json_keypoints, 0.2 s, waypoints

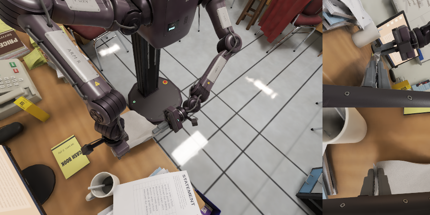R 393 -519 90, 10 -13 -99, -99 -3 -10, 7. L 423 -354 102, -3 -100 -4, -57 -2 82, 2. Camera 577 -499 712, -33 34 -88, 64 77 6
{"right": {"points": [380.7, -502.8, 208.3, 406.4, -518.5, 91.4, 379.9, -519.4, 88.7]}, "left": {"points": [426.0, -234.0, 106.9, 416.4, -354.0, 111.0, 429.1, -353.6, 92.8]}}

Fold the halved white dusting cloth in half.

{"right": {"points": [391.4, -508.9, 208.9, 418.3, -523.8, 92.1, 391.1, -526.5, 89.4]}, "left": {"points": [419.3, -239.1, 106.9, 417.7, -359.4, 110.0, 429.0, -358.4, 93.6]}}
